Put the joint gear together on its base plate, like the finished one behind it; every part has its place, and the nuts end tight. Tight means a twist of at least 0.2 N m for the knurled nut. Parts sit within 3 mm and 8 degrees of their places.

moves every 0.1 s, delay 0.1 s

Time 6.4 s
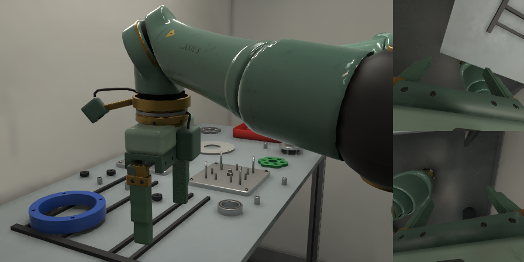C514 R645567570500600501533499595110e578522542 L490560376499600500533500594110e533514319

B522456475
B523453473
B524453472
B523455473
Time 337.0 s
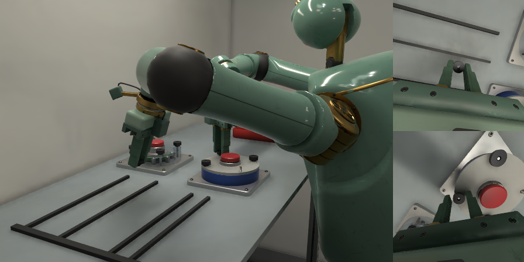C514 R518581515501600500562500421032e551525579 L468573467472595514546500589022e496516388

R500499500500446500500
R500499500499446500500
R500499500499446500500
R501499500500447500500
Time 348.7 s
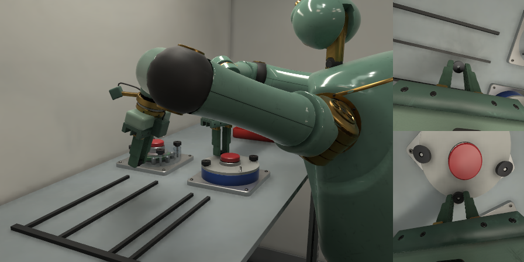C514 R517581515500600499412499452022e549536580 L468573467472595514546500589022e496516388

R501500500500553500500e497517499
R501500500500549500500
R501500500499540500500
R501500500499527500500
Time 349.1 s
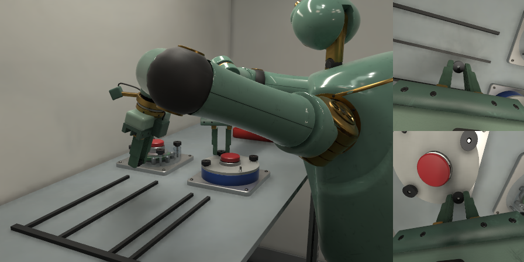C514 R517581515499600500403499525022e548542579 L468573467472595514546500589022e496517388

R500500500500512500500
hold
R500500500500500500500
hold
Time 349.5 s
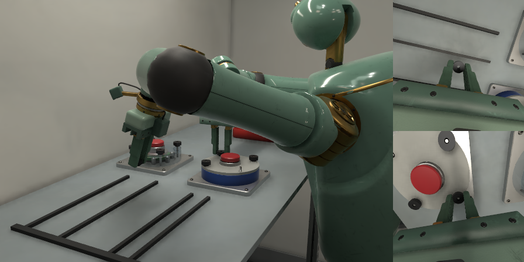C514 R517581515499600500409499541022e548543579 L468573467472595514546500589022e496517388

R501500500500500500514
R501500500500500500509
hold
R500500500
R500500500500493500500
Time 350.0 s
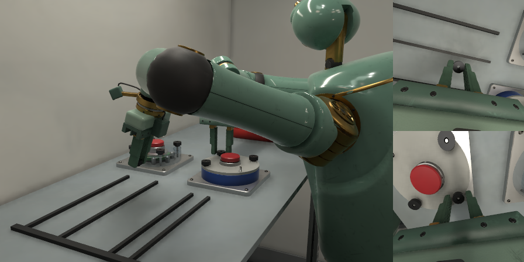C514 R517582516499600500409500541031e548543579 L468573467472595514546500589022e496517388

R500500500500480500500
R501499500500467500500
R501499500500455500500
R501499500500448500500
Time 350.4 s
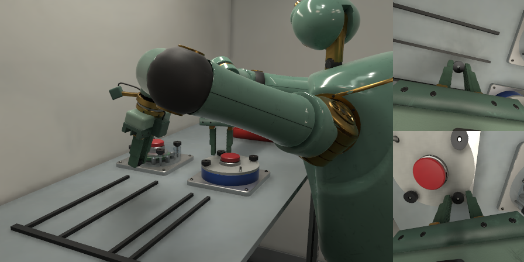C514 R517582516500600499400500506031e548540580 L468573467472595514546500589022e496517388

R500499500500446500500
R500499499500446500500
R501499499500447500500
R501499500500447500500
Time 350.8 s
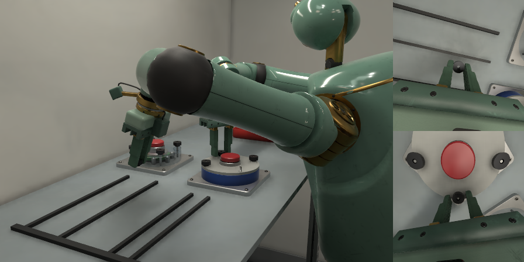C514 R517582515500600500426500433031e549533580 L468573467472595514546500589022e496517388

R500499500500447500500
R500499500500446500500e502492500
R501499500500446500500
R501499500499446500500
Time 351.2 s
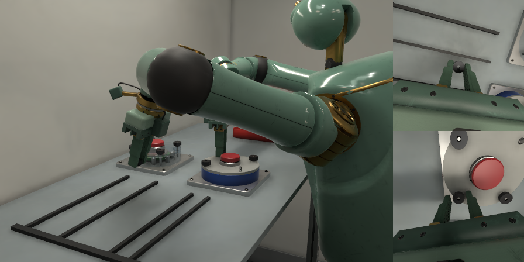C514 R517582515501600500496500400031e550529580 L468573467472595514546500589022e496516388

R500500500499446500500
R500500500500447500500
R501499500500447500500
R501499500500447500500
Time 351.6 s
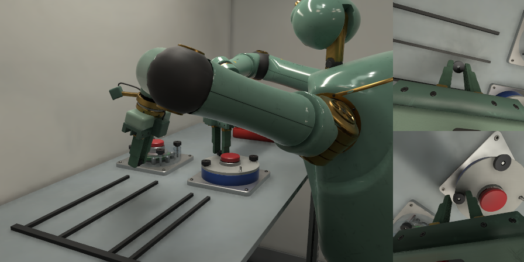C514 R517582515501600501569500428031e551524579 L468573467472595514546500589022e496517388

R500499500500446500500
R501499499500446500500
R501499500500447500500
R501499500500446500500
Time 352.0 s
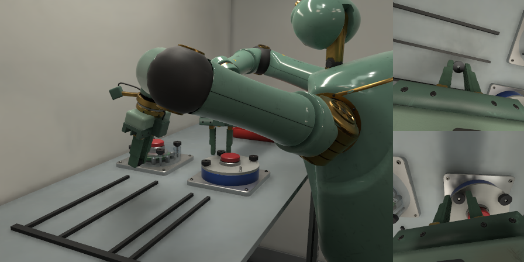C514 R518582515500600501600500499031e552521578 L468573467472595514546500589022e496517388

R500499500500447500500
R500499500500446500500
R501500500500446500500
R501500500500446500500
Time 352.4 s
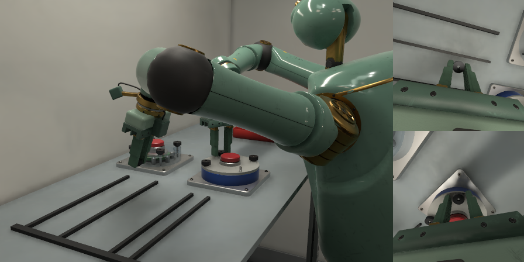C514 R518581516499600501570500571031e553518578 L468573467472595514546500589022e496517388

R500500500500447500500
R500499499500450499500
R501499500500459500500
R501499500500473500500
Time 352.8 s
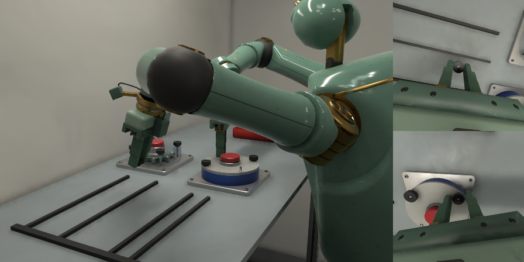C514 R517582516499600500503500600031e553516577 L468573467472595514546500589022e496517388

R501500500500488500500
hold
hold
R500499500500501500469
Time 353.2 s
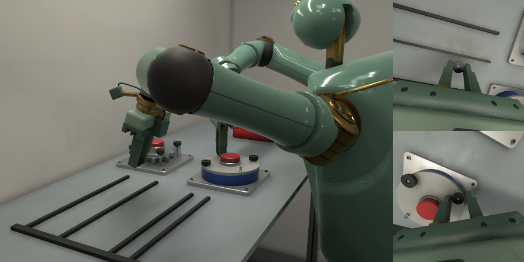C514 R517582516499600500486500599031e553516577 L468573467472595514546500589022e496517388

hold
hold
hold
R500499501500507500500
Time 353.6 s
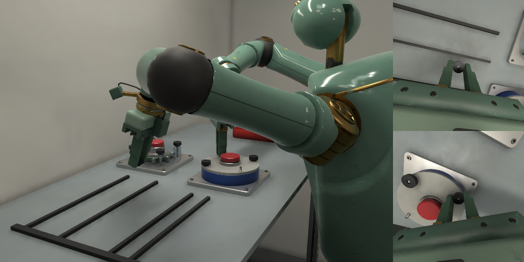C514 R518582516499600500486500599023e553516577 L468573466472595514546500589022e496517388

R500499501500520500500e499505502
R500499501500534500500
R501499501500545500500
R501499501501552500500
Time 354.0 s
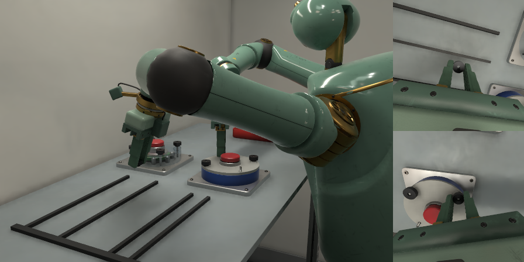C514 R518582516500600500530500595023e553518578 L468573466472595514546500589022e496517388

R501499500501555500500
R501499500500555500500
R501499500500554501500
R501499500500554500500
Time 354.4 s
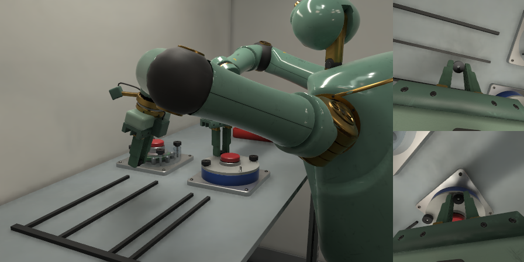C514 R518582515500600501590500544023e552520578 L468573467472595514546500589022e496517388

R501499500500554500500
R501499500500554500500
R501499500500554500500
R501499500500554500500e498511502
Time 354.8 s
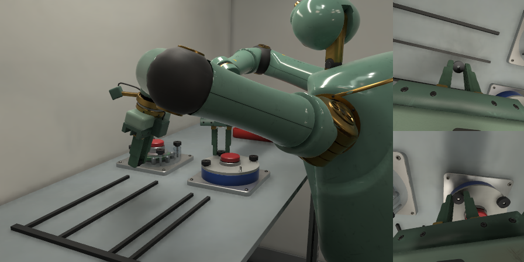C514 R518582515501600500594500466023e552522579 L468573467472595514546500589022e496517388

R500499500500553500500
R500499500500553500500
R500499500500554500500
R500499500500555500500
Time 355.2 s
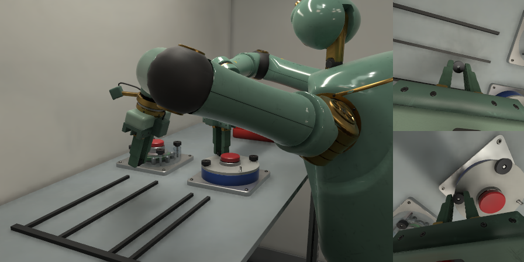C514 R518582515501600500542500409022e551527580 L468573467472595514546500589022e496517388

R500500500500554500500
R500500501500554500500
R500500501500554500500
R500500501500554500500
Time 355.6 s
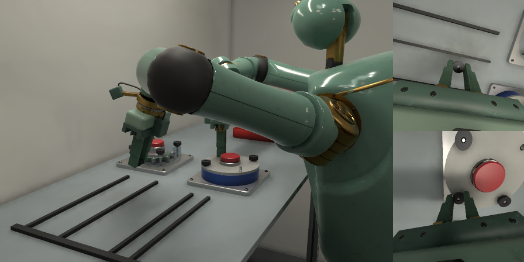C514 R517582515501600499464500407022e550531580 L468573466472595514546500589022e496517388

R500499501500554500500e497514500
R500499500501554500500
R500499501501554500500
R500499501500554500500
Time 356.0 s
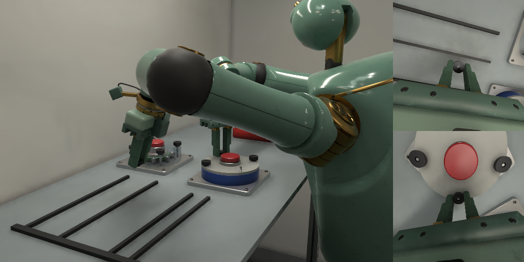C514 R517582515500600499408500461023e549536580 L468573467472595514546500589022e496517388

R501499500500554500500
R501499500500549500500
R501499500500541500500
R501499500500527500500
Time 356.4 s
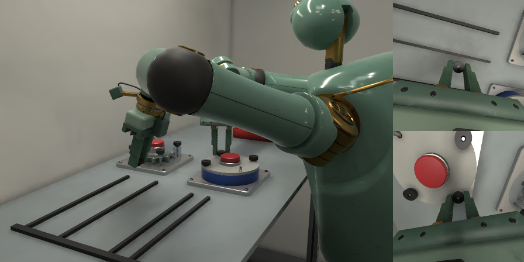C514 R517582516500600499405500530023e548541580 L468573467472595514546500589022e496517388

R500500499500513500500
R500500499
hold
hold
R500500500500509500500
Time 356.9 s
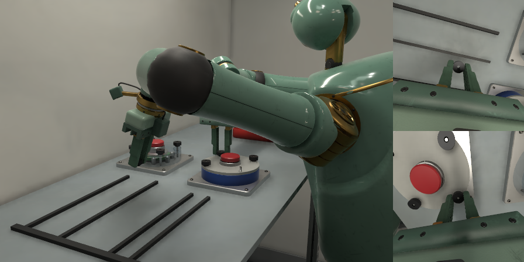C514 R517582516500600499409500541022e548542579 L468573467472595514546500589022e496517388

R500500500500519500500
R500500499500529500500
R500500499500534501500e498513496
R500500500500531500500
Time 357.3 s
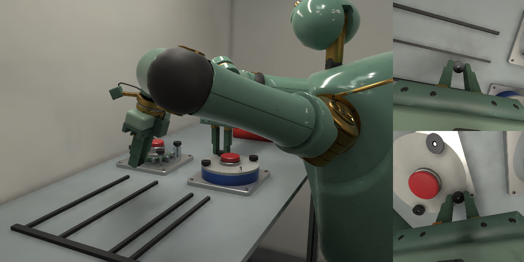C514 R517582516499600500426500567024e548545579 L468573467472595514546500589022e496517388

R501500500500524500500
R501500500500514500500
hold
hold
